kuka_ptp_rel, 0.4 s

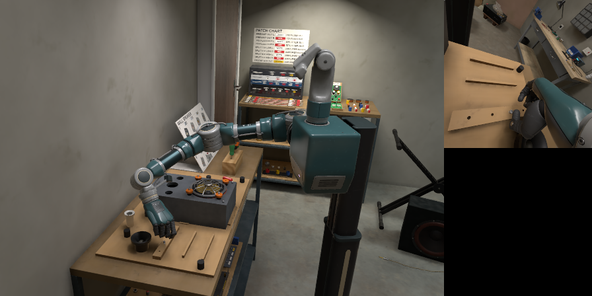R joints 79 15 -100 54 128 -77 -100, 561 13 59, -2 0 -100, -63 77 1, 10, tips 17 29 107, 18 64 107, 6 43 74, -10 40 66, -22 39 59. Torso joints 760. Base. Camera 469 1099 836, -9 -92 -37, -100 8 2

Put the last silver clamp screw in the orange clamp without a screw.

PTP_REL {A1 -0.89, A2 -1.82, A3 0.24, A4 -3.22, A5 -0.34, A6 -1.42, A7 -2.62}
